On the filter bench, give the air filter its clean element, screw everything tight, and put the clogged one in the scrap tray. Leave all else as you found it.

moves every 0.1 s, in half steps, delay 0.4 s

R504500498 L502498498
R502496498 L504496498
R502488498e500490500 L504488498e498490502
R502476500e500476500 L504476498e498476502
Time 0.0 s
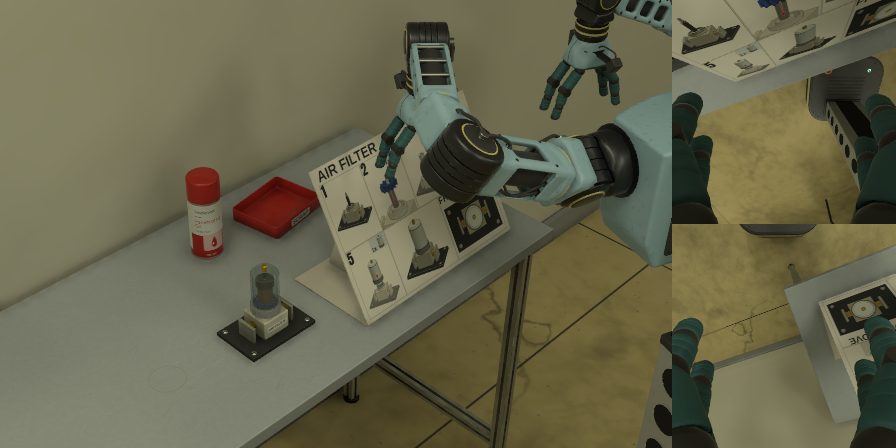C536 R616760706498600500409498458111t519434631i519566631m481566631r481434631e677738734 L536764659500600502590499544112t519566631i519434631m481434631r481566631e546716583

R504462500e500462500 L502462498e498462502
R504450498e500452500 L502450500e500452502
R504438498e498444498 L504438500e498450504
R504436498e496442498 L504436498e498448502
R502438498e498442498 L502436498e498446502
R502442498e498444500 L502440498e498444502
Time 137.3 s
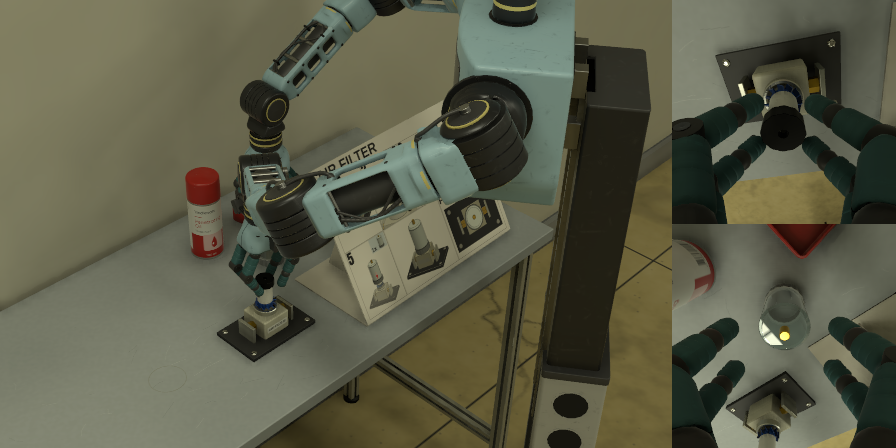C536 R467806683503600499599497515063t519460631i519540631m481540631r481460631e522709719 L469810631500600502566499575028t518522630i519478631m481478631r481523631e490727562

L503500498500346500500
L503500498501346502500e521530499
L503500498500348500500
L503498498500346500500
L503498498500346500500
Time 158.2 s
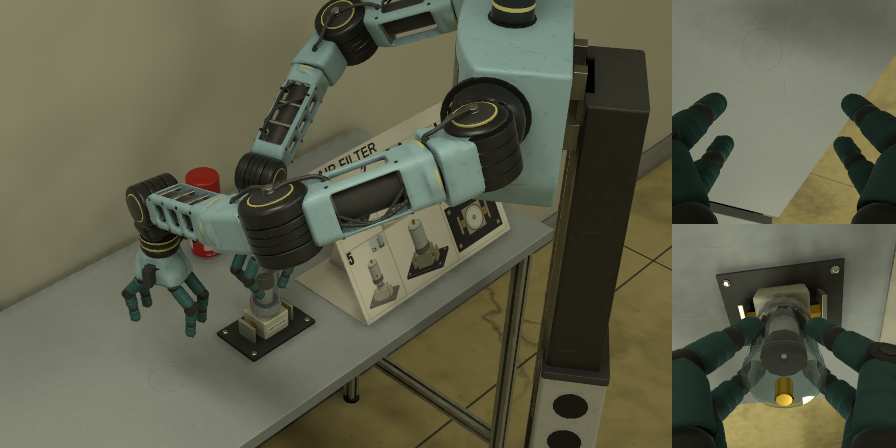C536 R469810630502600500588498548029t520478630i519523631m481523630r481477630e507717687 L435794588502600501594498465081t519549631i519451631m481451631r481549631e486710536

R504500502500656500500t498530486i502455471m502456472r502544472
R505500504500656500500i502455471m502456472r502544472
R504500502500656500500i502455471m502456472r502544472
R506502501500656500500i502455471m502456472r502544472e507514500
R506502501500656500500i502455471m502456472r502544472
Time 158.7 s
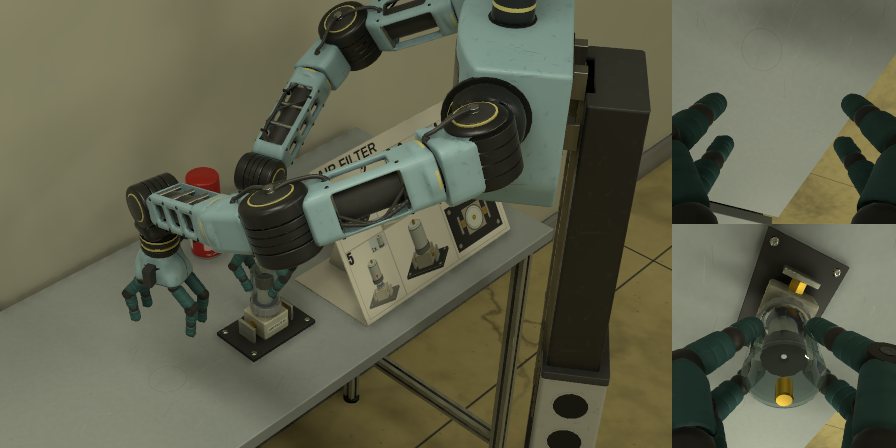C536 R469810632501600498584498445029t520478630i519523631m481523630r481477630e508720688 L435794589502600501594499465081t519549631i519451631m481451631r481549631e486710536

R506502501500654500500i502455471m502456472r502544472
R506502501500654500500i502455471m502456472r502544472
R507502500499654498500i502455471m502456472r502544472
R507500500499656498500i502455471m502456472r502544472e512524497
R507500500499656498500i502455471m502456472r502544472
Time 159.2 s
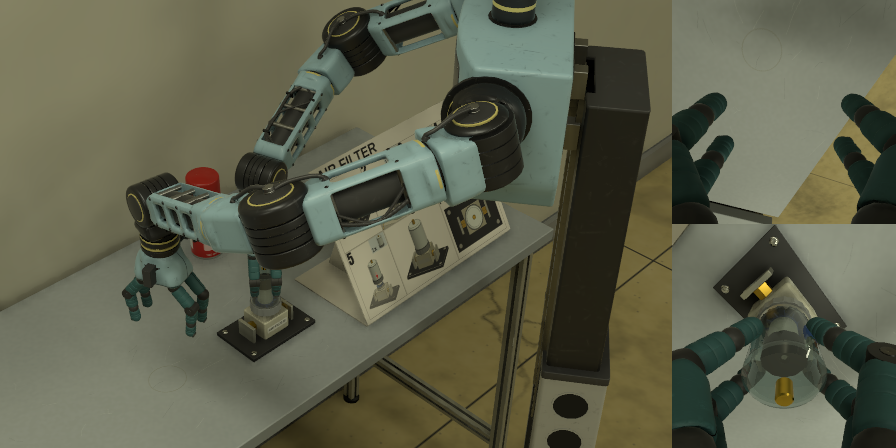C536 R471810632498600498489498401029t519478630i519523631m481523630r481477630e510724689 L435794589502600501594498465081t519549631i519451631m481451631r481549631e486710536

R507500500500656500500i502455471m502456472r502544472
R507502500500656500500i502455471m502456472r502544472e514524496
R506502498500654500500i502455471m502456472r502544472
R506502498500654500500i502455471m502456472r502544472
R506502498500654500500i502455471m502456472r502544472e515524493
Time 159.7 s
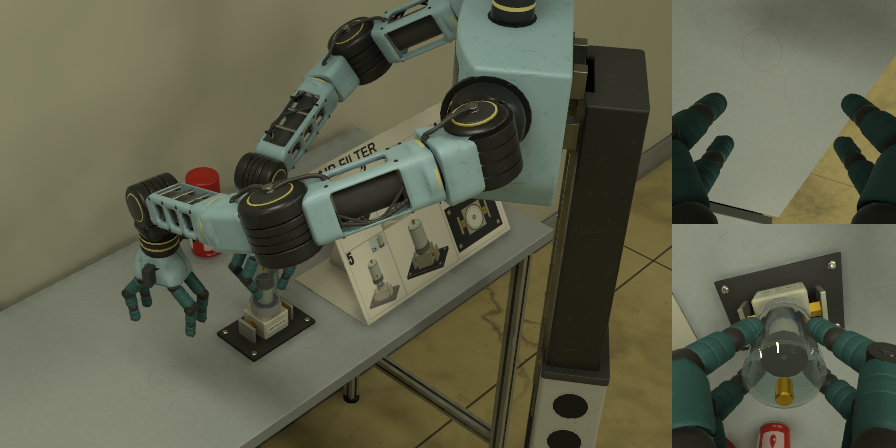C536 R472810631498600500406498465029t519478630i519523631m481523630r481477630e513729689 L435794589502600501594498465081t519549631i519451631m481451631r481549631e486710536

R504502500500656500500i502455471m502456472r502544472
R504502500498656501500i502455470m502456471r502544471 L503498501
R504502500498656501500i502455470m502456471r502544471
R504500500498656501500i502455471m502456472r502544472e520526490
R504500500500628500500i502455471m502456472r502544472
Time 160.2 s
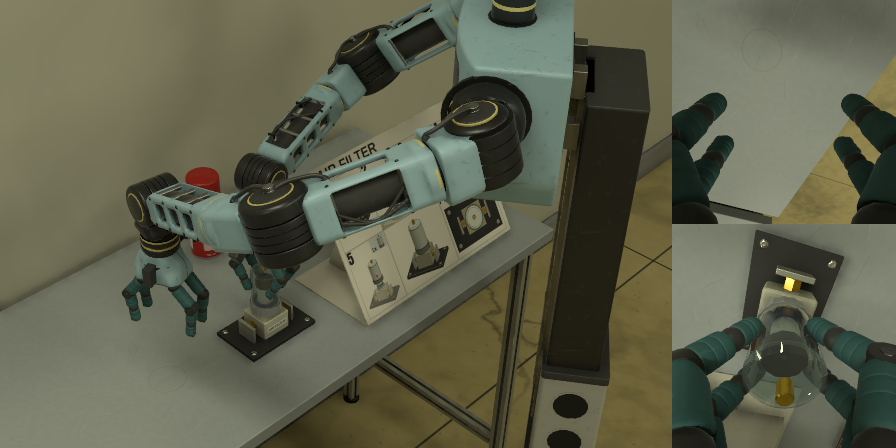C536 R472810629499600503426498567029t519478630i519523631m481523630r481477630e516733688 L435794589502600501594498465081t519549631i519451631m481451631r481549631e486710536

R504500500500582500500i502455471m502456472r502544472
Ri502455471m502456472r502544472
Ri502455470m502456471r502544471
Ri502455470m502456471r502544471
Ri502455470m502456471r502544471
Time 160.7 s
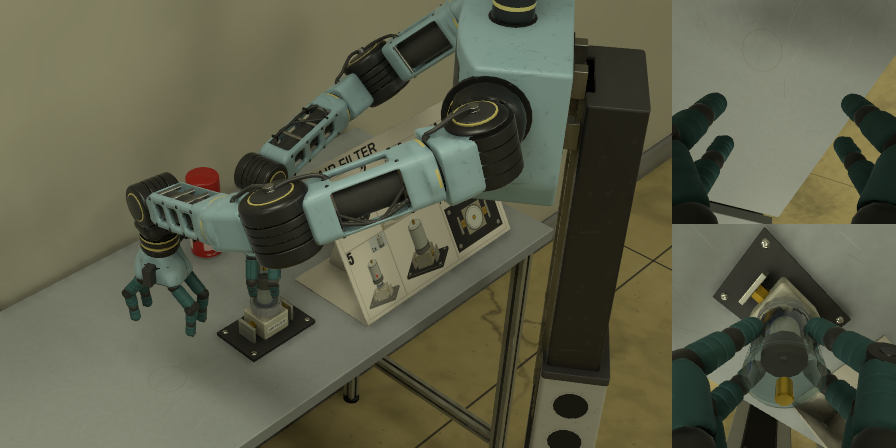C536 R470810629501600502513498599029t519478630i519523631m481523630r481477630e520738687 L435794589502600501594498465081t519549631i519451631m481451631r481549631e486710536

Rt499523491i502463481m502464481r502536481
Rt499508498i501486496m501487496r501513496
Rt500499500i500501500m500501500r500499500
Rt500497500i500503500m500503500r500497500
R504502500500492500500t500495500i500505500m500505500r500495500
R504502500500452500500t499490500i500509500m500509500r500491500
R503500501500404500500t499490500i500509499m500510500r500491500
R501498502500368500500t499494501i500506500m500506501r500494501e478474507
R501498502500352500500i500502500m500502500
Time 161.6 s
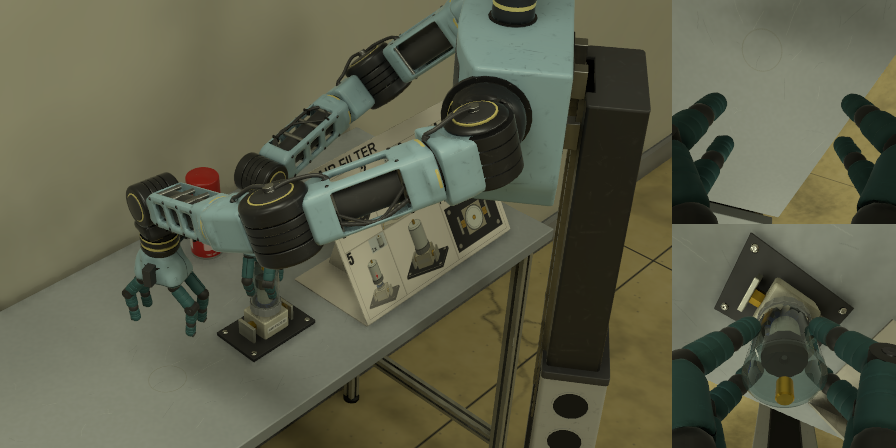C536 R470810629501600502518498598035t520475630i519527631m481526631r481475630e520738687 L435794589502600501594498465081t519549631i519451631m481451631r481549631e486710536

R503498501499348498500i500499500
R504498502499348498500t500501500
R504496502499348498500i500499500e481472503
R502496503500348500500
R501496502500346500500
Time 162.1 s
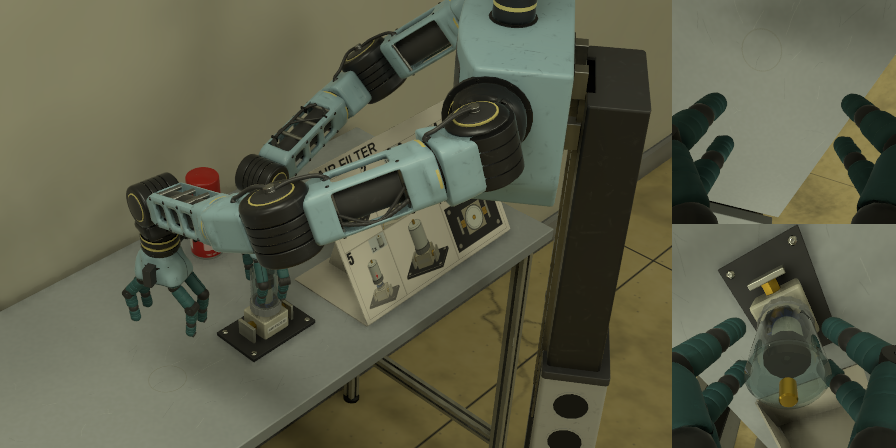C536 R472810629500600503447497584053t519466631i519535631m481534631r481466631e517734688 L435794589502600501594498465081t519549631i519451631m481451631r481549631e486710536

R501498502500346500500
R503498501499346498500e482474497
R503498501499346498500
R500498500500346500500
R501498502500346500500
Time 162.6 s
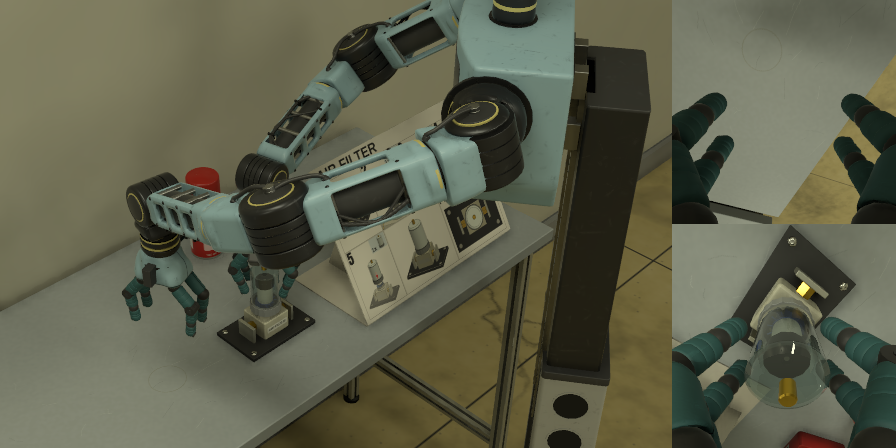C536 R473810630498600501400498491051t519466631i519534631m481533631r481466631e514729689 L435794589502600501594499465081t519549631i519451631m481451631r481549631e486710536

R503498501500346500500e487478494
R501496502500346500500
R503496501500348500500
R501496502500348500500
R503498501500346500500e488480493
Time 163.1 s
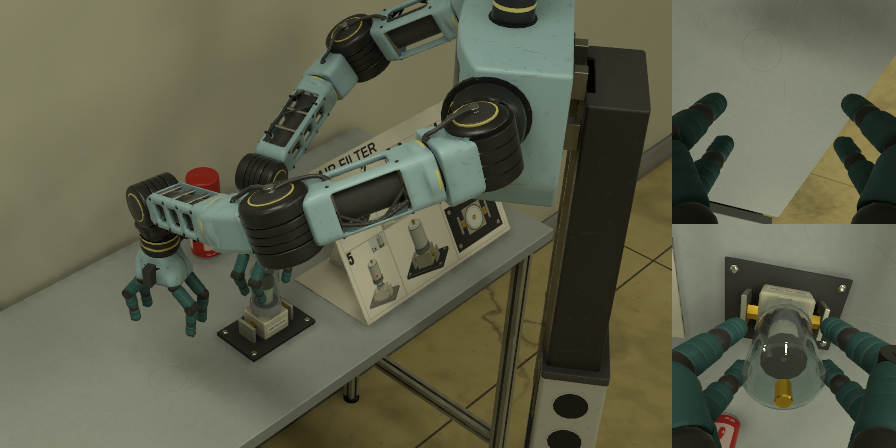C536 R472810632498600499463498407051t519466631i519534631m481533631r481466631e511725689 L435794589502600501594498465081t519549631i519451631m481451631r481549631e486710536

R503498501500346500500
R503498501500346500500
R503498501500346500500
R501498502500346500500e493486493
R503498501500346500500
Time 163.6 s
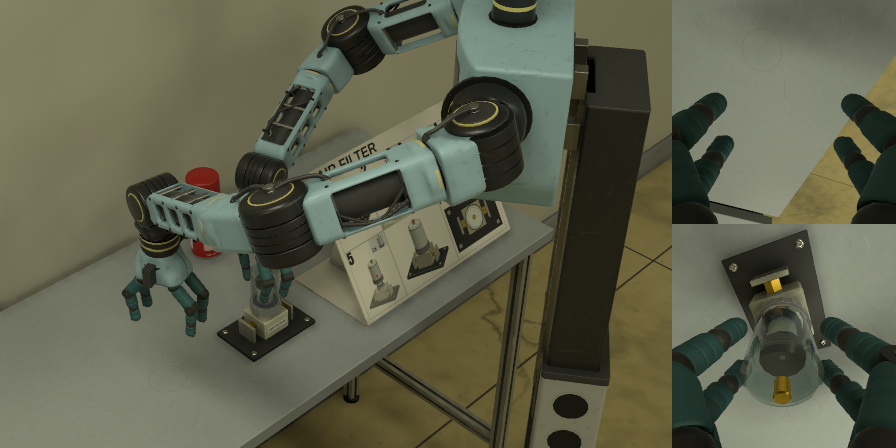C536 R470810632500600497566498425051t519466631i519534631m481534631r481466631e508721688 L435794589502600501594498465081t519549631i519451631m481451631r481549631e486710536

R503498501500348500500
R503498501501356502500e493486493
R503498501500396500500
R501498502500442500500
hold
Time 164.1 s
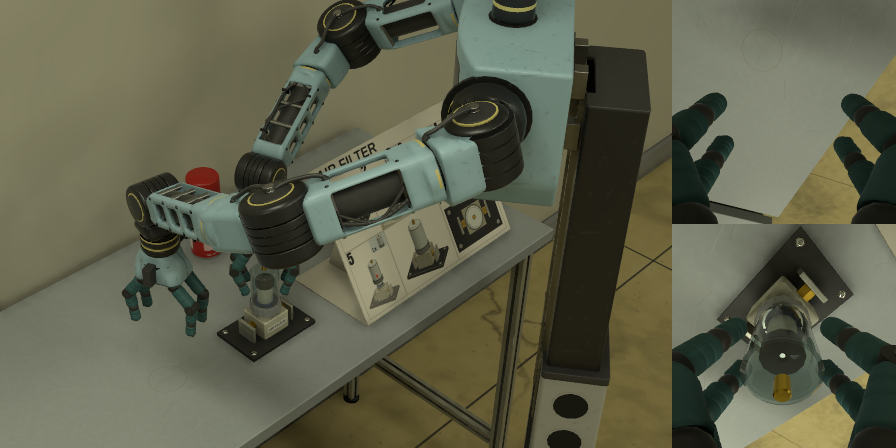C536 R469810630503600499597498524051t519466631i519534631m481533631r481466631e507718687 L435794589502600501594499465081t519549631i519451631m481451631r481549631e486710536

hold
hold
hold
R504500502498500501500t500505500i500495500m500495500r500505499
hold
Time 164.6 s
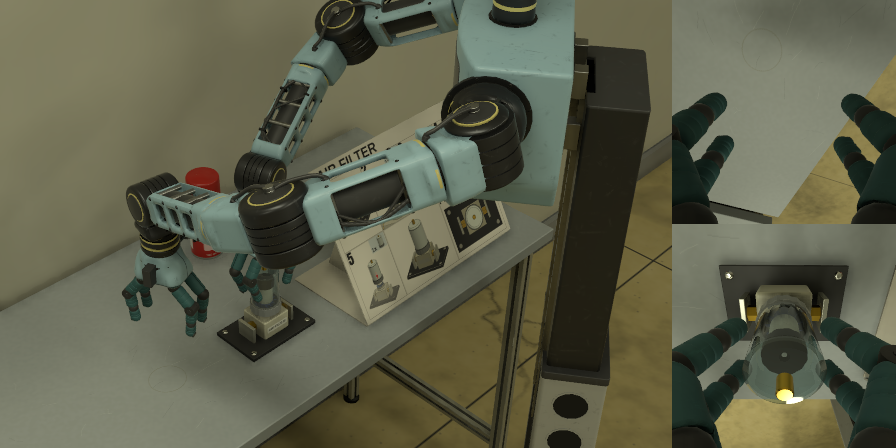C536 R469810629503600501569497573051t519466631i519534631m481533631r481466631e506716686 L435794589502600501594498465081t519549631i519451631m481451631r481549631e486710536

Rt500505500r500505500
Rt500505500i500495500m500495500r500505500
R504498502t500505500i500495500m500495500r500505500
Rt500505500r500505500
Rt500499500i500495500m500496500r500505500
R504498502501510502500t500501500i500499500m500500501r500501500
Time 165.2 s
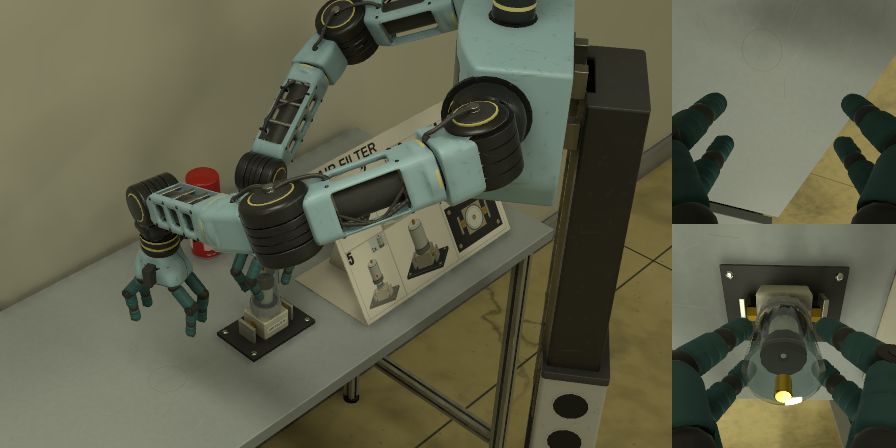C536 R469810629502600500568498573042t519471631i519530631m481529631r481470631e506716687 L435794589502600501594499465081t519549631i519451631m481451631r481549631e486710536

R504498502501550502500t500514496i500481494m500481494r500518494
R503498501500596500500t500526490i500466484m500465484r500535484
R503500501500632500500t500526490i500465484r500535484e504510500
R504498502500648500500t499528488i500463481m500464481r500538480
R504498502500652500500t499529487i500459477m500460477r500541477
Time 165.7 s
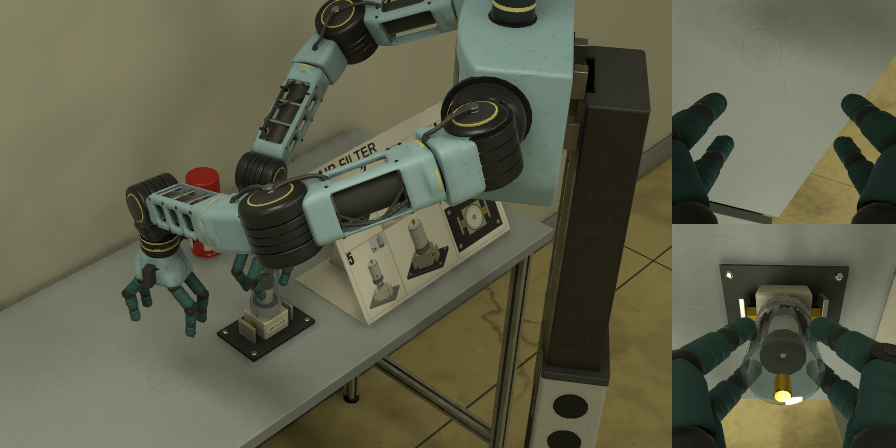C536 R469810630502600500571498571037t519472631i519526631m481526631r481474631e507716687 L435794589502600501594498465081t519549631i519451631m481451631r481549631e486710536

R504498502500654500500t499532485i500456473m500457473r500544473
R504498502500654500500e506514501
R504498502500654500500t499531485
R504498502500654500500
R504498502500654500500
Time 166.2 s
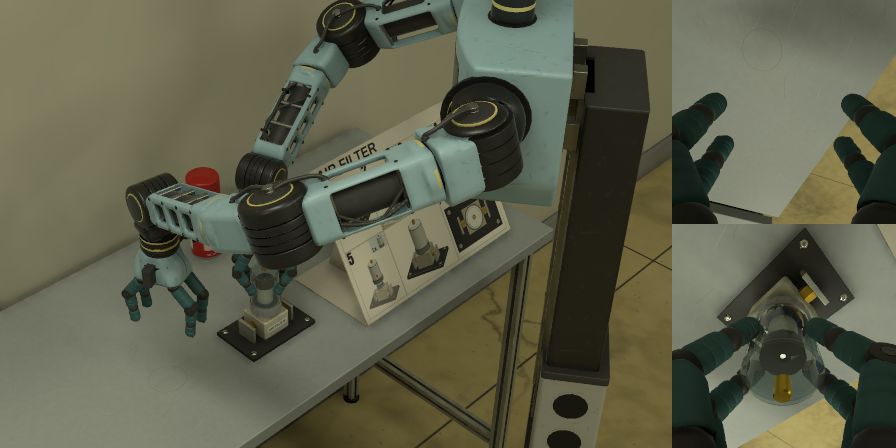C536 R469810631502600499599498485031t520476630i519523630m481522630r481477630e508719688 L435794589502600501594498465081t519549631i519451631m481451631r481549631e486710536

R505498504500654500500e507514500
R507496503500654500500
R507498503500654500500
R507498503500654500500
R507498503500652500500
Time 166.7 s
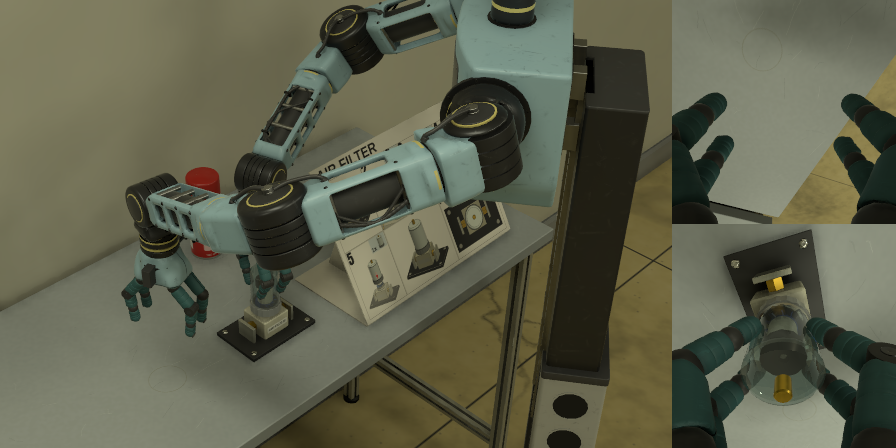C536 R470810632499600498531498405030t520477630i519523630m481522630r481477630e510723689 L435794589502600501594498465081t519549631i519451631m481451631r481549631e486710536

R507498503500654500500e511520498
R506498501499654498500
R506498501499654498500
R507498500499654498500
R506498501500654500500e515522498
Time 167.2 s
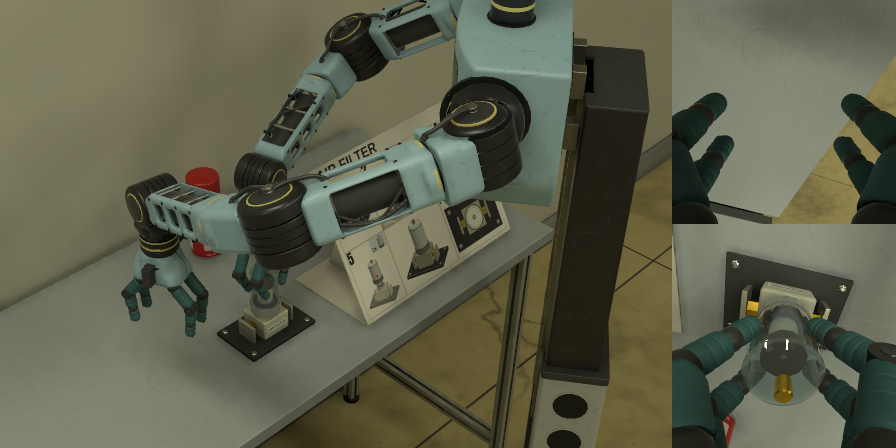C536 R472810632497600500430498429030t520477630i519523630m481522630r481478630e512727689 L435794589502600501594498465081t519549631i519451631m481451631r481549631e486710536

R506496501500654500500
R504496500500654500500
R504496500500654500500e516524495
R504496500498652501500
R504498500498652501500
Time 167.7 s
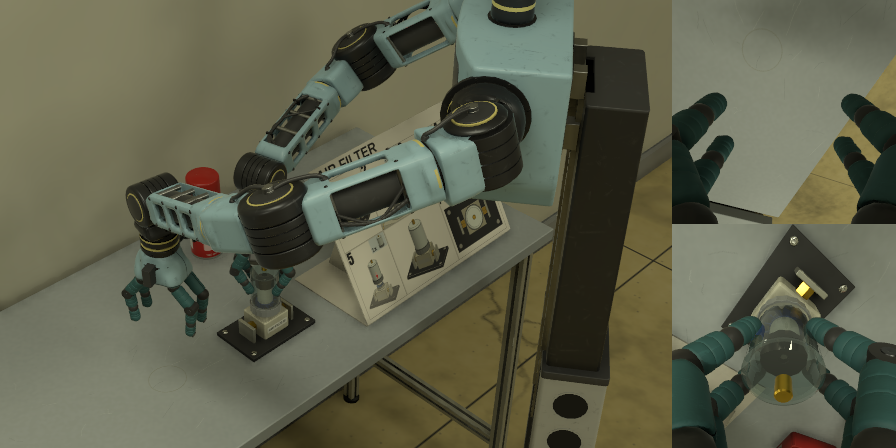C536 R472810630499600502405498530030t520477630i519523630m481522630r481478630e515732689 L435794589502600501594498465081t519549631i519451631m481451631r481549631e486710536

R504498500498646501500t498530486i501456472m501457472r501543472e516522492
R504496500500606500500
hold
R503496501500522500500
Ri501456472m501457472r501543472
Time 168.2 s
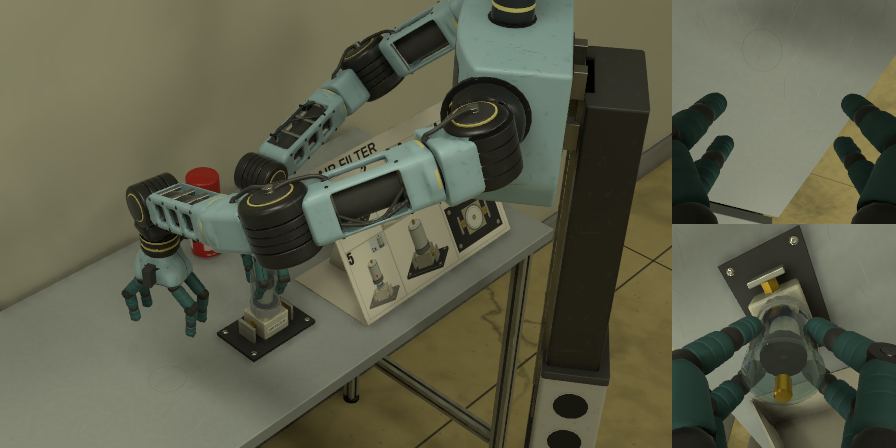C536 R471810629501600502483498599030t520477630i519523630m481522630r481478630e519737688 L435794589502600501594498465081t519549631i519451631m481451631r481549631e486710536

Rt498528488i501458476m501460476r501541476
Rt498522491i502465482m502466482r502534482
Rt499512496i501481493m501482493r501519493
Rt500501500i500499500m500499500r500501500
Rt500498500i500502500m500502500r500498500
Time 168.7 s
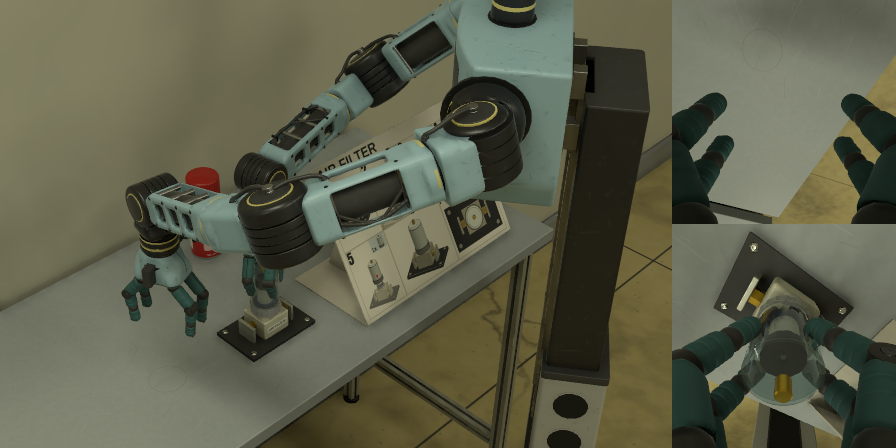C536 R470810629502600502519498598030t520477630i519523630m481522630r481478630e520738687 L435794589502600501594498465081t519549631i519451631m481451631r481549631e486710536

Rt500496500i500503500m500503500r500496500
R503498501500474500500t499492500i500507500m500508500r500491500
R503498501500426500500t499491500i500509500m500510500r500490500
R503498501500384500500t499494501i500509500m500509500r500492500
R503498501498360501500t499498501i500504500m500504500r500497500
R502498503498350501500i500501500e479472508
R502498503500348500500i500499500
R501498502500346500500
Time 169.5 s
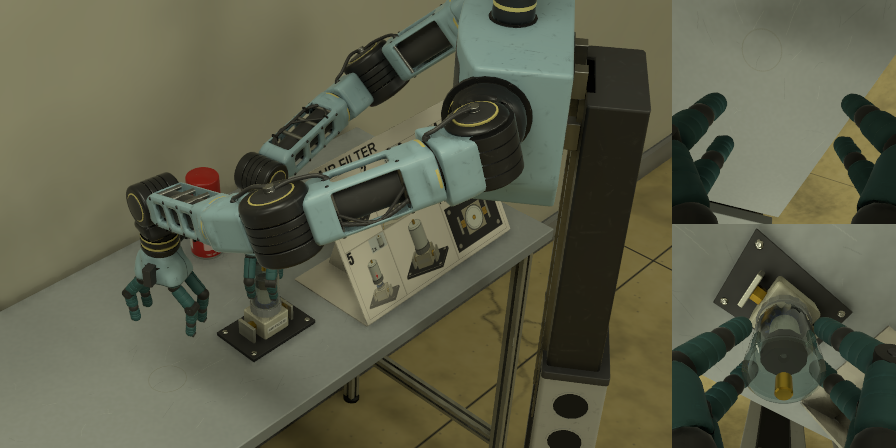C536 R471810629501600502496498600048t519467630i519532631m481531631r481468631e519736688 L435794589502600501594499465081t519549631i519451631m481451631r481549631e486710536

R503500501500346500500
R502500499499346498500e482474497
R501498502500346500500
R501498502500346500500
R503498501500348500500
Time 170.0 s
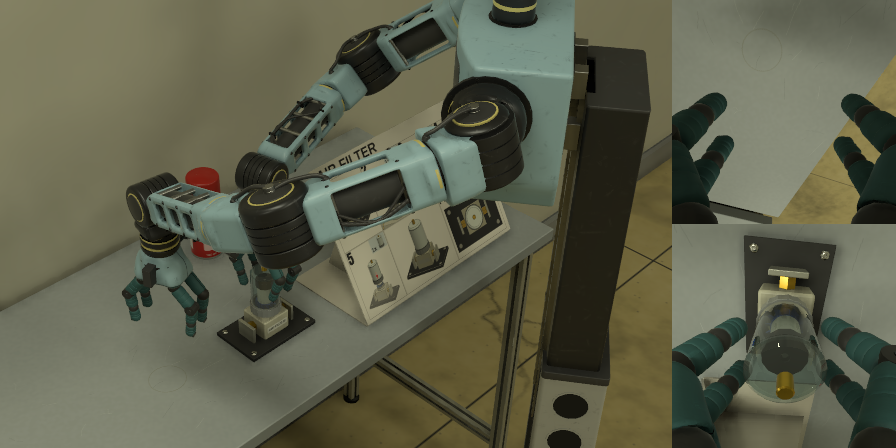C536 R472810630498600502410498544051t519466631i519534631m481534631r481466631e515731689 L435794589502600501594498465081t519549631i519451631m481451631r481549631e486710536

R503498501500348500500e484476494
R503500501502346499500
R501500502502346499500
R501500502502346499500
R503498501500346500500e488480496
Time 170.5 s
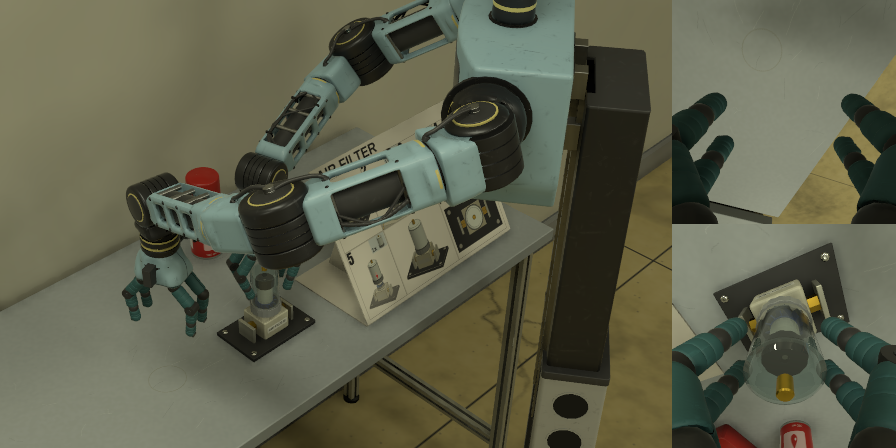C536 R472810631498600500420498441051t519466631i519534631m481534631r481466631e512727689 L435794589502600501594498465081t519549631i519451631m481451631r481549631e486710536

R503496501500346500500
R504496502500346500500
R503498501500348500500
R503498501500348500500e488480493
R503500501500346500500
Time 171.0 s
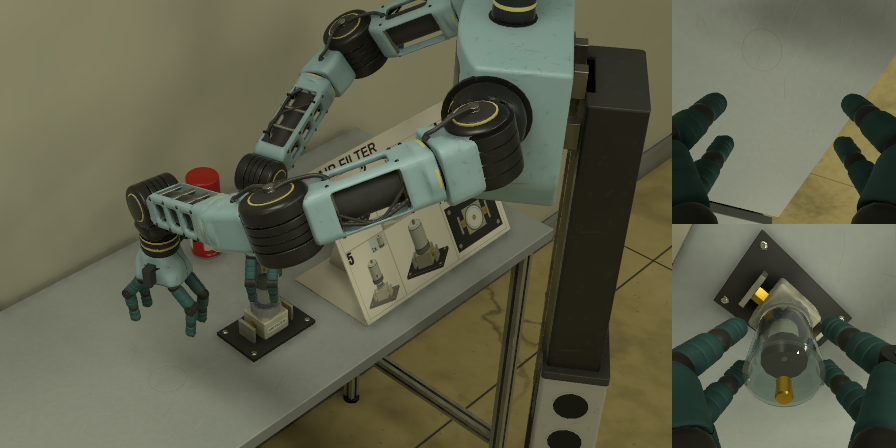C536 R471810633499600498517498401051t519466631i519534631m481534631r481466631e509722688 L435794589502600501594498465081t519549631i519451631m481451631r481549631e486710536

R501498502500346500500
R503500501500346500500
R503498501500346500500
R504498502500346500500e493486493
R504498502500372500500
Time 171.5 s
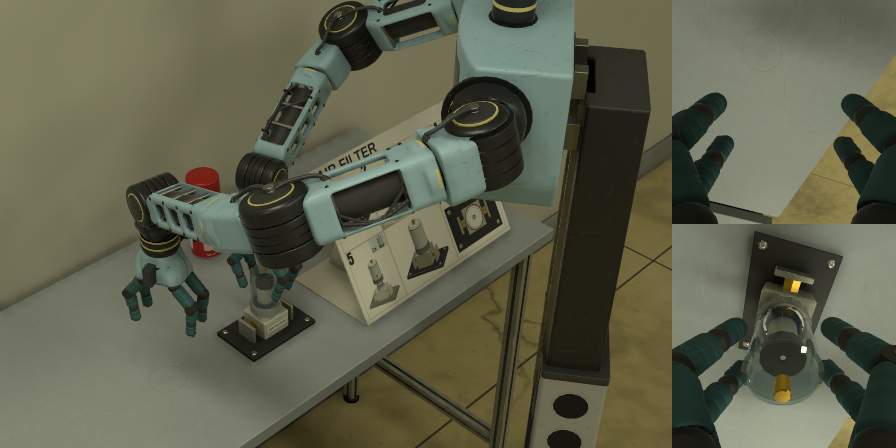C536 R469810631501600498595498470051t519466631i519534631m481534631r481466631e508719688 L435794589502600501594498465081t519549631i519451631m481451631r481549631e486710536

R503498501500420500500
hold
hold
hold
hold
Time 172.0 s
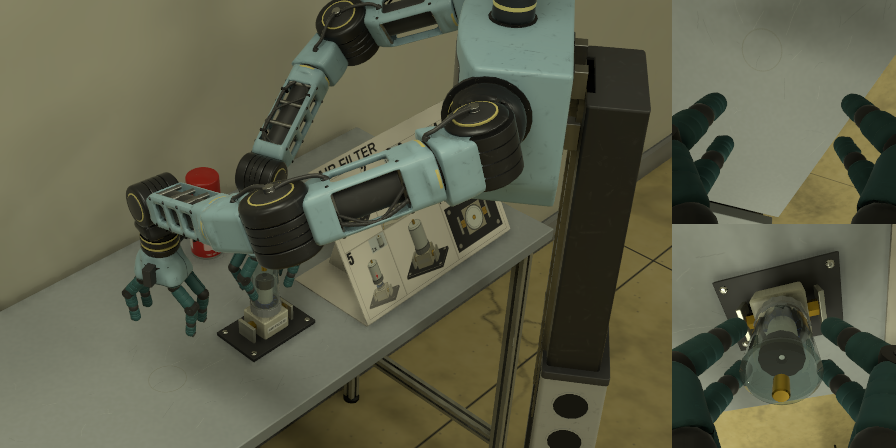C536 R469810630502600500575498566051t519466631i519534631m481534631r481466631e506716687 L435794589502600501594499465081t519549631i519451631m481451631r481549631e486710536

R502500503t500505500i500495500m500495500r500505500
hold
Rt500505500
R504500502t500505500i500495500m500495500r500505500
Rt500505500i500495500m500495500r500505500
R503500501t500505500
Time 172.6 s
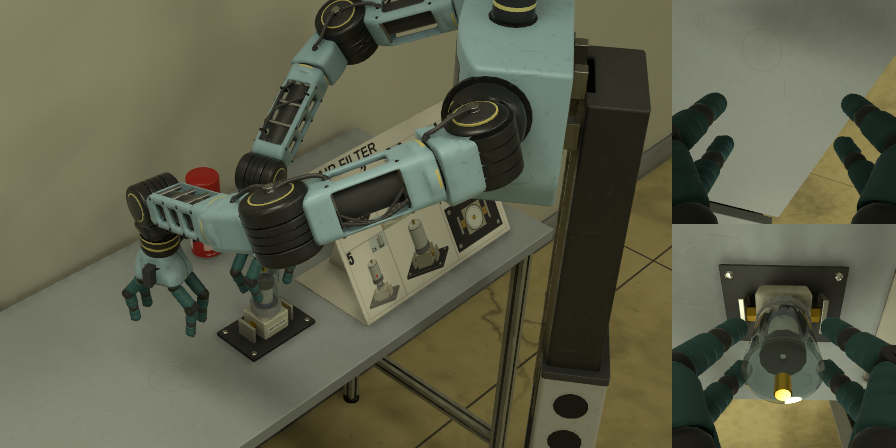C536 R469810630502600501569498573048t519468631i519532631m481532631r481468631e506716687 L435794589502600501594498465081t519549631i519451631m481451631r481549631e486710536

Rt500500499i500495500m500495500r500499500
R503500501500508500500i500495500m500496500r500499500
R504500502501550502500t500507498i500492498m500492498r500509498
R503498501499596503500t500521493i500474490m500474490r500529490
R503498501500632500500t500532486i500460478m500459477r500544477e504510502
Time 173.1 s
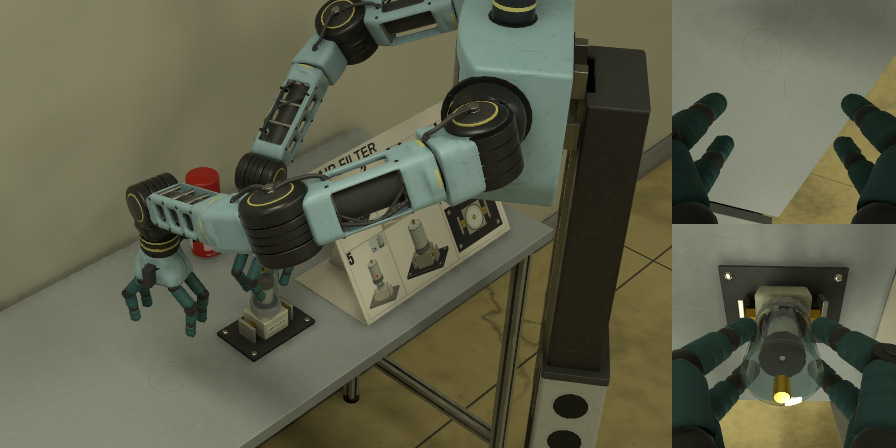C536 R469810630502600501569498573036t519474632i519526631m481526631r481473631e506716687 L435794589502600501594498465081t519549631i519451631m481451631r481549631e486710536

R501498502500646500500t500534484i500457473m500456473r500547472
R504498502500652500500i500456473
R504498502501654502500t499531485i500456472m500456472r500544473
R504498502501654502500e507514500
R504496502500654500500
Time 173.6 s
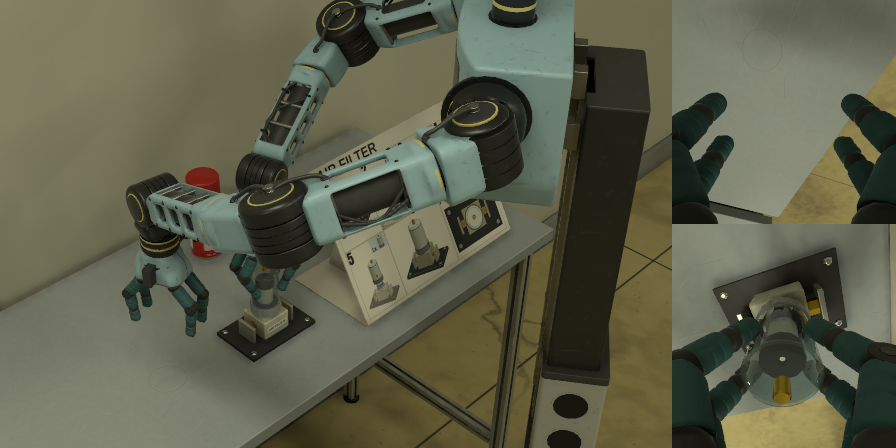C536 R469810630502600500596498528029t519477630i519523630m481523630r481476631e507718687 L435794589502600501594498465081t519549631i519451631m481451631r481549631e486710536

R504496502500654500500
R504498502500654500500
R504498502501654502500e507516500
R504498502500654500500
R504498502500654500500
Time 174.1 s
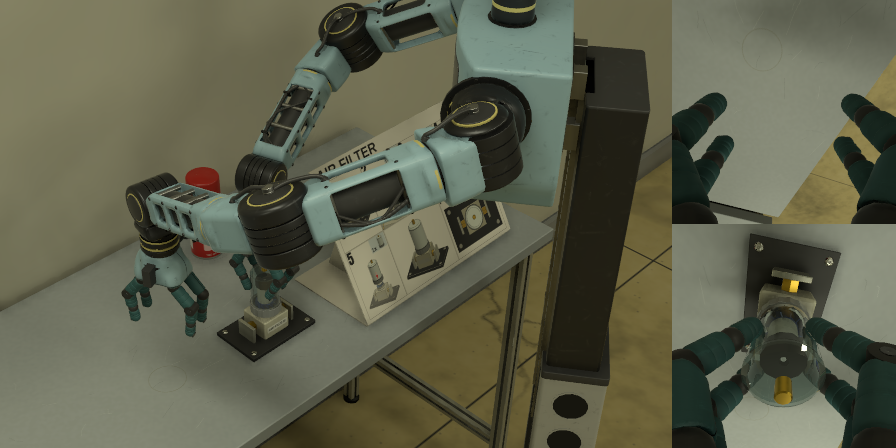C536 R469810632501600498569498428029t520478630i519523630m481523630r481476631e509721688 L435794589502600501594498465081t519549631i519451631m481451631r481549631e486710536

R504498502500654500500e509516499
R504498502500654500500
R504498502500654500500
R504498502500654500500
R504498502500654500500t499530486e512520497
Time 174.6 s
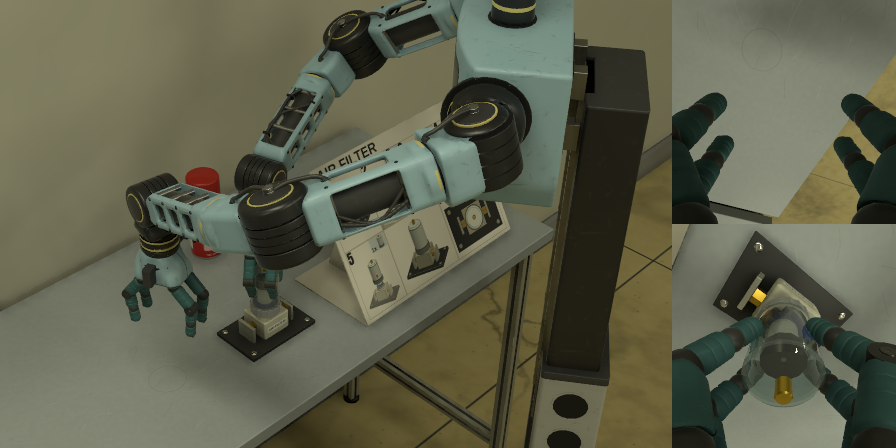C536 R471811632498600498467498406029t520478630i519523630m481523630r481476630e511725689 L435794589502600501594498465081t519549631i519451631m481451631r481549631e486710536

R504498502500654500500
R504498502500654500500
R504498502500654500500
R504498502500654500500e515522498
R504498502500654500500
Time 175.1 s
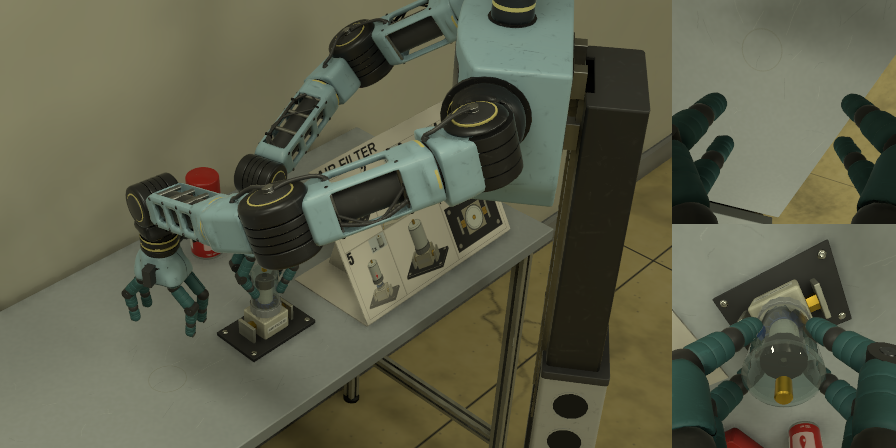C536 R472811631498600501401498487029t520478630i519523630m481523630r481477631e514729689 L435794589502600501594498465081t519549631i519451631m481451631r481549631e486710536

R504498502498654501500
R504498502498654501500e518524495
R504498502500646500500
R504498502500604500500
R504498502500558500500
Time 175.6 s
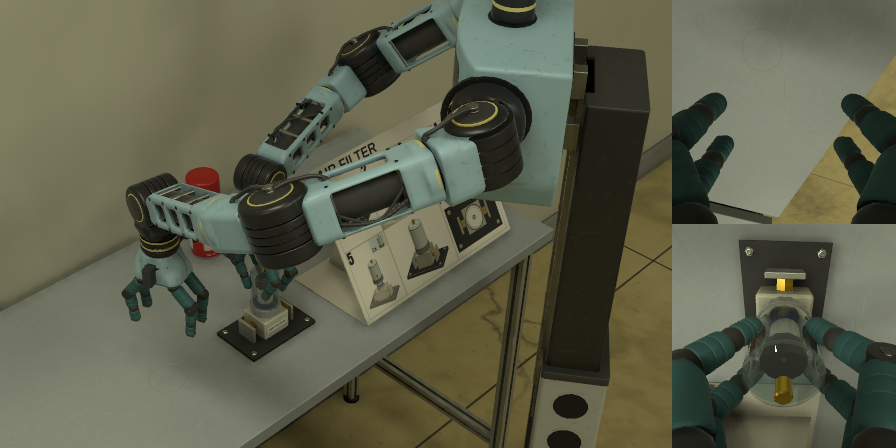C536 R471811629500600502443498582029t520478630i519523630m481523630r481477631e517735688 L435794589502600501594498465081t519549631i519451631m481451631r481549631e486710536

hold
hold
hold
Ri501456472m501456472r501544472
Rt499516495i501475490m501475490r501525490
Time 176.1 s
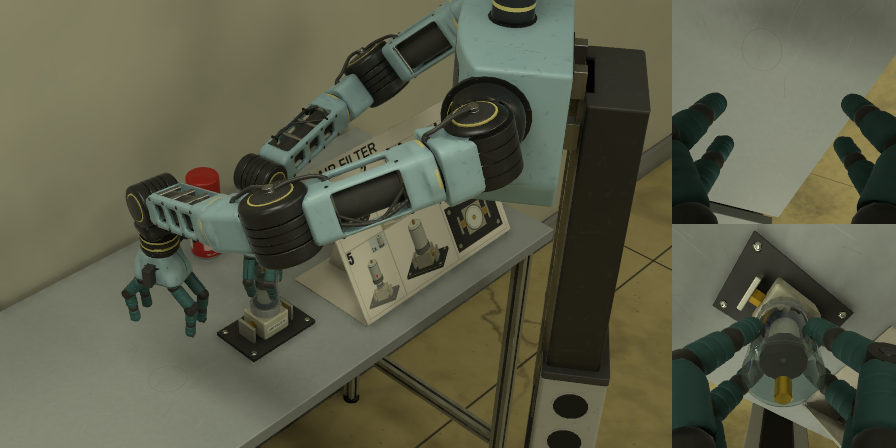C536 R470811629502600502517498598029t520478630i519523630m481523630r481476631e520738687 L435794589502600501594498465081t519549631i519451631m481451631r481549631e486710536

Rt500499500i500499500m500499500r500499500
Rt500498500i500502500m500502500r500498500
Rt500496500i500504500m500504500r500496500
R503498501500476500500t500493500i500509500m500509500r500493500
R503498501500436500500t499491501i500510500m500510500r500492500
R503498501500398500500t499492501i500507500m500507500r500494500e483480504
R503496501498376501500t499497500i500503500r500497500
